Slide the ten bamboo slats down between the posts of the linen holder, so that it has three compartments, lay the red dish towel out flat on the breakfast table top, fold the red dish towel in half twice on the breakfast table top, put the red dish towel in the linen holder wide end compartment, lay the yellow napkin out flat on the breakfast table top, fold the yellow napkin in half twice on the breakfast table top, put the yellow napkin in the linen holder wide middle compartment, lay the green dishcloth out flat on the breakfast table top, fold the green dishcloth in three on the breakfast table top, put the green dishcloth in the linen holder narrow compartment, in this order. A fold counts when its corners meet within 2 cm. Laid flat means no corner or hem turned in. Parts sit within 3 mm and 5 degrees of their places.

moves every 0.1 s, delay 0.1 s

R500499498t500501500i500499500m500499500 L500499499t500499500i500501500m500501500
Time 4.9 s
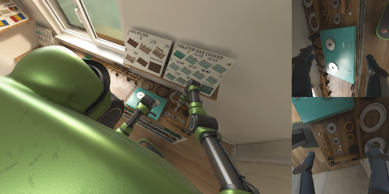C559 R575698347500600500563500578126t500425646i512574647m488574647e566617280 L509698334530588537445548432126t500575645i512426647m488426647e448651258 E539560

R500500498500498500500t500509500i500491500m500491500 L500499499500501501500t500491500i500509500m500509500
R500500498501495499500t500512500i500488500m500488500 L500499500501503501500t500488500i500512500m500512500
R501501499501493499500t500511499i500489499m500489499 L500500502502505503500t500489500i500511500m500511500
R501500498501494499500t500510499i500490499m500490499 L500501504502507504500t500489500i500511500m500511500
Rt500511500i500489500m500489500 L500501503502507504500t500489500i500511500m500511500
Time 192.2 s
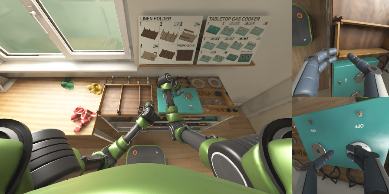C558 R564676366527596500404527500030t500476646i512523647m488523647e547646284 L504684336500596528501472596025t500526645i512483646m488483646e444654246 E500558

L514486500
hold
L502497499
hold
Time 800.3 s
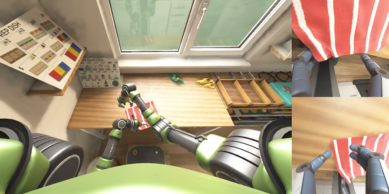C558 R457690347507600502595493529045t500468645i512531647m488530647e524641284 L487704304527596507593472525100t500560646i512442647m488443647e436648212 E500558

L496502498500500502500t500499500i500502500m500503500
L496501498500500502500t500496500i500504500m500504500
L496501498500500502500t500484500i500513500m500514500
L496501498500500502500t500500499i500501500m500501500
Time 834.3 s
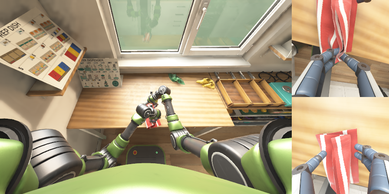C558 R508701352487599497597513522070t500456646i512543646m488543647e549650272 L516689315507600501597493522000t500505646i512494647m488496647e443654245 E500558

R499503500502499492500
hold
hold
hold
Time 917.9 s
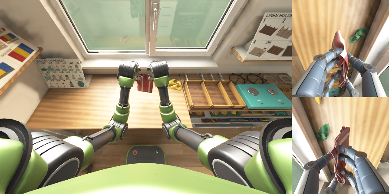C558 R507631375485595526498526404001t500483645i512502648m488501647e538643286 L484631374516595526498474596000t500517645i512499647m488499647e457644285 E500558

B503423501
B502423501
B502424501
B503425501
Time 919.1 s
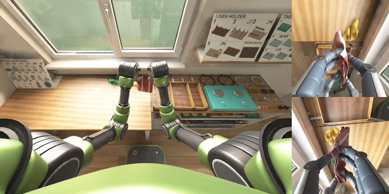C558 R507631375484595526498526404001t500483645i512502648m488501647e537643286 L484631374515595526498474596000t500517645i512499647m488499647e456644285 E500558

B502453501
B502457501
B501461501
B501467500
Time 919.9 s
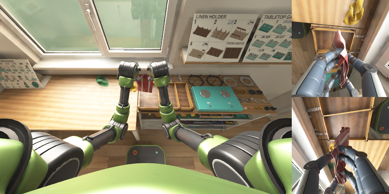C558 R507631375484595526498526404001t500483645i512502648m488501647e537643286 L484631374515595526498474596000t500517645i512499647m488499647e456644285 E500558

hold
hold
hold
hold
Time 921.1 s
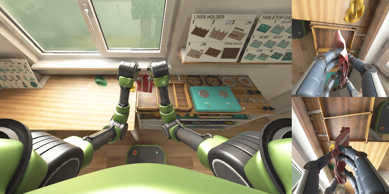C558 R507632376485595526498526404001t500483645i512502648m488501647e538643286 L484631374516595526498474596000t500517645i512499647m488499647e457644285 E500558

R512502540501502500500 L510500538
R512502545 L511500543
R511500546502502500500 L511500545501500500500
R511499544502502500500 L510500544
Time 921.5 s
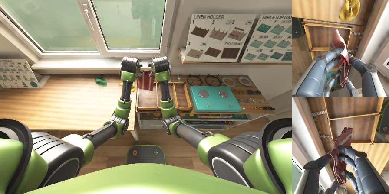C558 R510632387485595527497526404001t500483645i512502648m488501647e538640292 L487631385515595527498473596000t500517645i512499647m488499647e459640292 E500558

R510498542502502500500 L508501543502500500500
R509499540502502500500 L507501542
R508500539502502500500 L506501541
R507501538502502500500 L506501540502500500500
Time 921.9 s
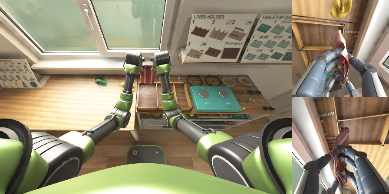C558 R513632400485595528495528404001t500483645i512502648m488501647e538635300 L490632399515595527498473596000t500517645i512499647m488499647e461634300 E500558

R506502537 L507502540503499500500
R505502536503501500500 L506503540
R503503534 L504505539503499500500
R502505532504501500500 L502507536503500500500
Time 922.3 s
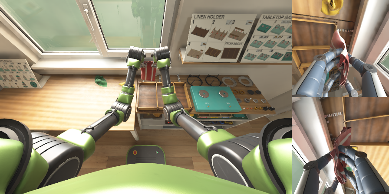C558 R515633413486594530493529405001t500483645i512502648m488501647e539630307 L492633412515595529497471596000t500517645i512499647m488499647e462628307 E500558

R501507530 L500509533504500500500
R500509525504501500500 L499510526
R499511519 L498511519503499499500
R499514511 L499512511
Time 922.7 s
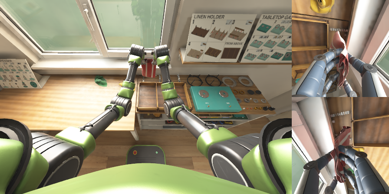C558 R515635423486594533493532405001t500483645i512502648m488501647e539625311 L493636423515594532497468595000t500517645i512499647m488499647e463623312 E500558

R500516504 L499515504
R501521500 L500519499501500500500
R501523498 L501523497
R500524497501500500500 L501524496
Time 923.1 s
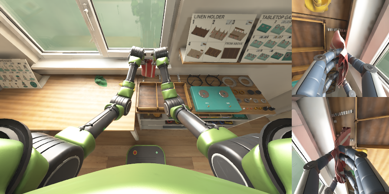C558 R515640426486593534492533406001t500483645i512502648m488501647e539625311 L493640426515593533496467594000t500517645i512499647m488499647e463622312 E500558

R499522495 L500522495501500500500
R499519488501500500500 L498519488
R499514479502500500500 L498516479502500500500
R500511468 L497513467
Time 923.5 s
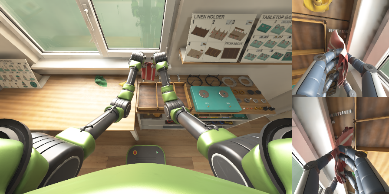C558 R515648425486593535492534406001t500483645i512502648m488501647e539628308 L493648425515593534497466594000t500517645i512499647m488499647e462626309 E500558

R500509459503501500500 L497513458502500500500
R500510455 L497513455502499500500
R500512455 L498514456502499500500
R499514458501500500500 L498515460
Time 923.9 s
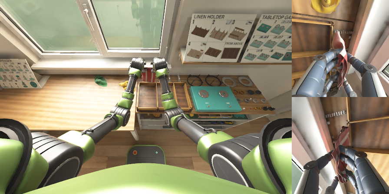C558 R515651414486592537492536407001t500483645i512502647m488501647e540637298 L492652414515592536497464593000t500517645i512499647m488499647e460635299 E500558

R498515462 L498517464
R498517465 L498518467
R499518468 L498518468
R499519470 L499519469
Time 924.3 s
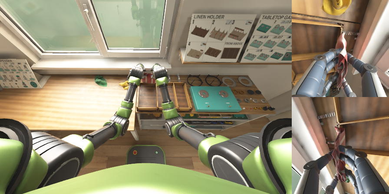C558 R514656402486591538492537408001t500483645i512502647m488501647e542644287 L492657403515592537496463593000t500517645i512499647m488499647e458642288 E500558

R498518472 L499520470
R498517476 L499518475
R499515481 L498515481
L498509489
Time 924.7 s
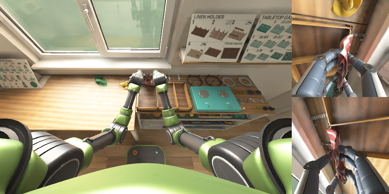C558 R514662394486591538492537408001t500483645i512502647m488501647e544648278 L491664394515592537496463593000t500517645i512499647m488499647e456647280 E500558

R500505494 L499505494
hold
hold
hold
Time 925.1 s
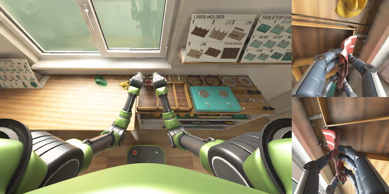C558 R514665391486591538492537408001t500483645i512502647m488501647e544649275 L491666391515592537496463593000t500517645i512499647m488499647e455648277 E500558

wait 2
R500505495 L499504495
R500511491499500500500 L499510491499500500500
R499521485498500500500 L499518485498501500500
R499527480497500500500 L500523480497501500500
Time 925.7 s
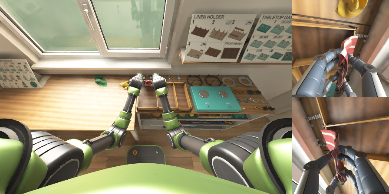C558 R514667390486592538492537407001t500483645i512502647m488501647e545649274 L491667390515592537496463593000t500517645i512499647m488499647e455648276 E500558

R499532477497500500500 L500528477497501500500
R499533477497500501500 L500531476497500500500
R499535477496499501500 L500533476496500500500
R499535477495499501500 L500534477495501500500
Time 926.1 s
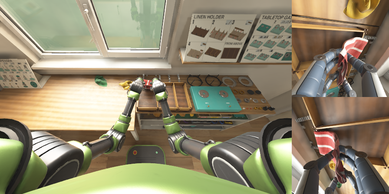C558 R513676384486593535492534406001t500483645i512502648m488501647e546651268 L491676384515593534497466594000t500517645i512499647m488499647e453650270 E500558

R500535478494499500500 L500533478494501500500
R501533479494499500500 L500532478494501500500
R501530480494499500500 L501529479494501500500
R500527481494499500500 L501527480494501500500
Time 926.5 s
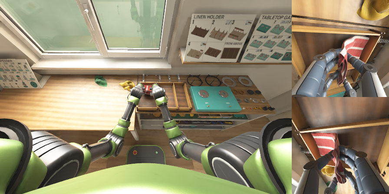C558 R513687377485595529493528404001t500483645i512502648m488501647e548653263 L491686377515595528498472596000t500517645i512499647m488499647e451652265 E500558

R499523481494499500500 L501524481494501500500
R498520482493499500500 L500522481493501500500
R498519482493499500500 L500520482493501500500
R499517484493499500500 L500518483493501500500
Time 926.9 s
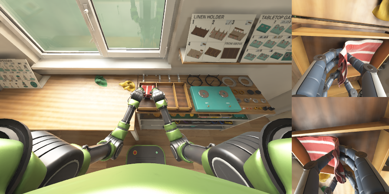C558 R513695371485596523494522403001t500483645i512502648m488501647e549653260 L491695371516596522499478598000t500517645i512499647m488499647e450653262 E500558

R499514486494499500500 L500514486494501500500
R500509489495499500500 L499509489495501501500
R500505493 L499505492
R500502496
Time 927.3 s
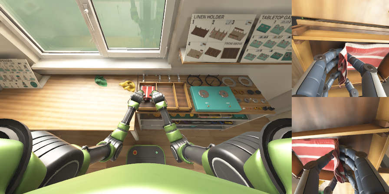C558 R513700367485598516495515401001t500483645i512502648m488501647e549653259 L491700366516598515500485599000t500516645i512499647m488499647e450653261 E500558

hold
hold
hold
R500501498497500500500 L500501498497500500500
R500503496494501501500 L499503497493500500500
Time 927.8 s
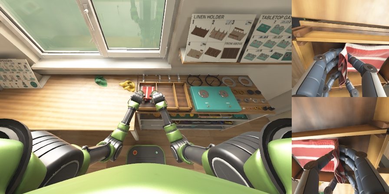C558 R513701366485598514496514401001t500483645i512502648m488501647e549653259 L491701365515598513500486599000t500516645i512499647m488499647e450653261 E500558

R500505496491501501500 L499504496491499500500
R501506496489501501500 L498505496489499500500
R501506496489500500500 L499505496489499500500
R501505496489500500500 L499504496490500500500
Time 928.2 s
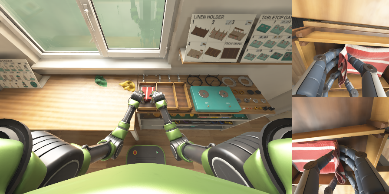C558 R513702365484598507495506400001t500484645i512502648m488501647e548653261 L491702364515599506500494600000t500516645i512499647m488499647e451652263 E500558

R500504496 L500502497493500500500
Rt500529484
L500500499498500500500
hold
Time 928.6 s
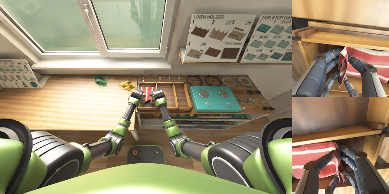C558 R513703364484599498495497400001t500484645i512503648m488502647e547652265 L491703363515599497499503600000t500516645i512499647m488499647e452651267 E500558

hold
hold
R500501499497500500500t500528485i500474484m500476485 L500499499497500500500t500471484i500523486m500523486
R500500499494499501500t500520490i500485490m500486491 L500498499494501500500t500479489i500513491m500513491
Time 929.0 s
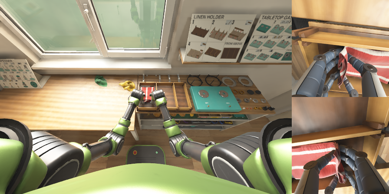C558 R513703364484599497495496400001t500484644i512503648m488502647e547652265 L491703364515599496499504600000t500516645i512499647m488499647e452651267 E500558

R500499499489498501500t500504498i500505497m500506498 L500498499489502500500t500495497i500493498m500493498
R500497498485498501500t500492501i500518499m500519499 L500498499485502500500t500508501i500480500m500480500
R500496496483497501500t500489502i500520499m500521499 L499497497483502500500t500511501i500478500m500478500
R500495495481497501500t500488502i500517500m500518500 L499497495481503500500t500511502i500482501
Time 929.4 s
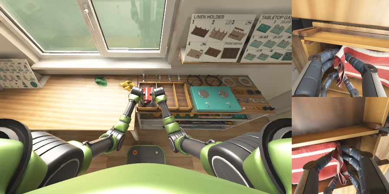C558 R513703363483598485497485401014t500482644i512514646m488513646e546651270 L491703363515598484501516599014t500518644i512487646m488487646e453650272 E500558

R501495493481497501500t500495501i500507500m500508500 L499496493481503499500t500505501i500492500m500492500
R501496492481497501500t500499500 L499496492481503499500t500501500i500498500m500498500
R501497491482497501500 L498496492482503500500
R500497492484497501500t500503499i500499500m500499500 L498497492484503500500
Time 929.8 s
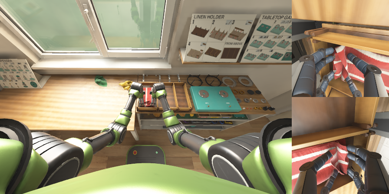C558 R513702361483592465500465406033t500474646i512525646m488525646e545648279 L491702360515592464504536593033t500525645i512475646m488475646e455647280 E500558

R500498493487498501500t500501500 L499498494487502500500
R500498495490498501500 L499499495490502500500
L500499497494501500500
hold
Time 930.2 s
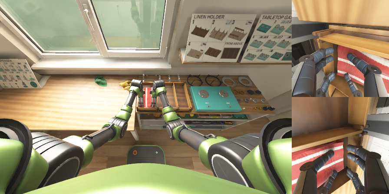C558 R513702358483586452503452412031t500475645i512524646m488524646e544645285 L490701358514586451506549587033t500525645i512475646m488475646e456643287 E500558

R500499498499500500500
hold
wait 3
R500495500501500500500 L500496500501500500500
R500490500502500500500 L500491500502500500500
